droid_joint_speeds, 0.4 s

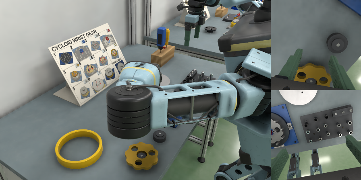R joints 131 49 -89 122 -70 97 -106, 383 -201 268, 0 0 -100, 0 -100 0, 110. L joints 122 58 -112 131 -94 77 1, 365 241 90, 0 0 -100, -95 -30 0, 51. Torso joints 455. Base. Camera 12 855 688, 46 -70 -54, -84 -54 0

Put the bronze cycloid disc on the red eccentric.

[0.00, 0.00, 0.00, 0.00, 0.00, 0.00, 0.00, 0.00, -0.01, 0.65, -0.03, -0.01, -0.07, 0.08, -0.36, 0.54, 0.000, 0.000, 0.000, 0.000]
